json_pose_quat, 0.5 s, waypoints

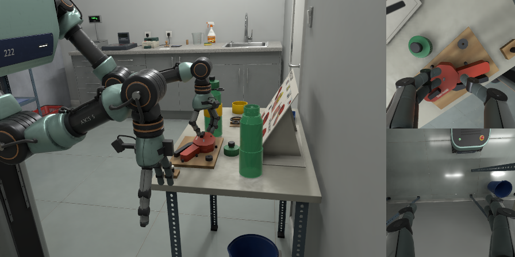R 544 -237 163, 0 0 -100, 0 100 0, 126, tips 0 -75 146, 12 74 147, -12 74 147. L 557 305 104, 1 0 -100, -71 -70 0, 35, tips 0 27 145, 12 -25 146, -12 -25 147. Base. Camera 755 -786 536, -20 91 -36, 98 20 -5
{"right": {"position": [0.544, -0.237, 0.163], "rotation": [0.001, 0.000, -1.000, 0.000], "gripper": 0.126, "thumb": [0.000, -0.075, 0.146], "index": [0.012, 0.074, 0.147], "middle": [-0.012, 0.074, 0.147]}, "left": {"position": [0.557, 0.305, 0.104], "rotation": [0.001, -0.923, 0.385, -0.003], "gripper": 0.035, "thumb": [0.000, 0.027, 0.145], "index": [0.012, -0.025, 0.146], "middle": [-0.012, -0.025, 0.147]}, "base": [0.000, 0.000, 0.000]}

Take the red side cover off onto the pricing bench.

{"right": {"rotation": [0.001, 0.000, -1.000, 0.001]}, "left": {"position": [0.535, 0.362, 0.106], "rotation": [0.000, -0.780, 0.625, -0.003], "index": [0.012, -0.025, 0.145], "middle": [-0.012, -0.026, 0.147]}}
